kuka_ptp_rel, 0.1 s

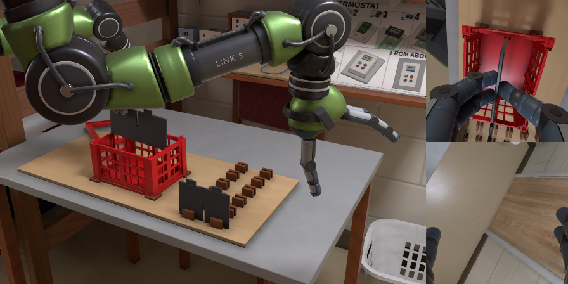R joints 11 10 95 0 -108 0, 592 -319 279, 59 -11 -80, 79 -15 60, 126, tips 0 -75 146, 12 74 147, -12 74 147. L joints 8 -22 116 -19 -65 -146, 352 284 203, -9 -6 -99, 78 62 -11, 0, tips 0 8 144, 12 -6 147, -12 -7 146. Torso joints 829. Base. Camera 122 -867 626, 35 84 -41, 92 -39 -1

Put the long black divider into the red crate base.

L: PTP_REL {A1 0.66, A2 -0.21, A3 -0.17, A4 0.73, A5 0.83, A6 -0.50}
